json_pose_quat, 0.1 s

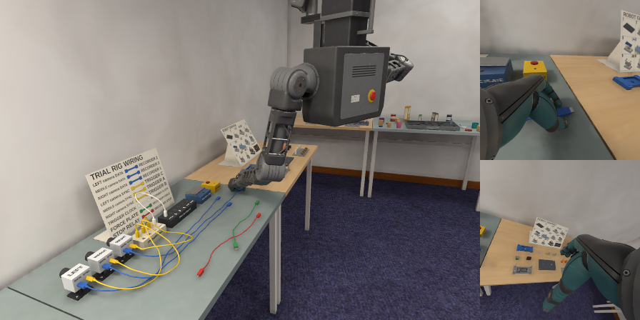R 399 -352 622, 0 0 -100, 100 0 0, 96, tips 15 -12 123, 21 106 124, 4 106 125, -13 107 122. L 558 100 14, 32 -56 -76, -88 -47 -3, 17, tips 17 -25 124, 15 -70 125, 6 -43 74, -10 -40 66. Base. Camera -694 1004 681, 77 -56 -30, -60 -80 -4
{"right": {"position": [0.399, -0.352, 0.622], "rotation": [0.000, -0.707, -0.707, 0.000], "gripper": 0.096, "thumb": [0.015, -0.012, 0.123], "index": [0.021, 0.106, 0.124], "middle": [0.004, 0.106, 0.125], "ring": [-0.013, 0.107, 0.122]}, "left": {"position": [0.558, 0.100, 0.014], "rotation": [0.167, 0.802, -0.488, 0.302], "gripper": 0.017, "thumb": [0.017, -0.025, 0.124], "index": [0.015, -0.070, 0.125], "middle": [0.006, -0.043, 0.074], "ring": [-0.010, -0.040, 0.066]}, "base": [0.000, 0.000, 0.000]}

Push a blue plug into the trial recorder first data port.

{"left": {"position": [0.557, 0.101, 0.011], "rotation": [0.165, 0.802, -0.488, 0.301], "gripper": 0.012, "thumb": [0.015, -0.028, 0.124], "index": [0.015, -0.066, 0.125], "middle": [0.006, -0.044, 0.074]}}
